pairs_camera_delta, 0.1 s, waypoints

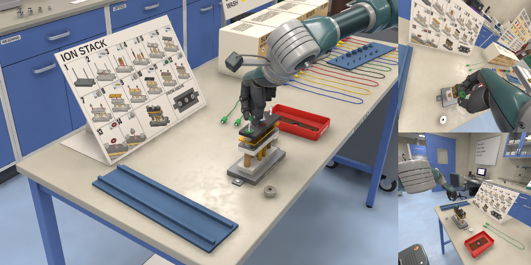R 116 -33 961, -1 85 52, -28 -50 82, 11, tips 15 33 124, 24 59 125, 6 60 125, -10 42 56, -22 42 51. Base. Camera 636, 0 -87 -50

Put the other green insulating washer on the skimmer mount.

position x=+38 y=-39 z=+66 rotation rx=+0.5 ry=-19.5 rz=-11.0 grip=-11 thumb thumb_x=+1 thumb_y=+9 thumb_z=-3 index index_x=-1 index_y=-6 index_z=-2 middle middle_x=+0 middle_y=-5 middle_z=-2 ring ring_x=+0 ring_y=+0 ring_z=+0 little little_x=+1 little_y=-1 little_z=+1 | base forward=+0 left=+0 turn_left=+0.0
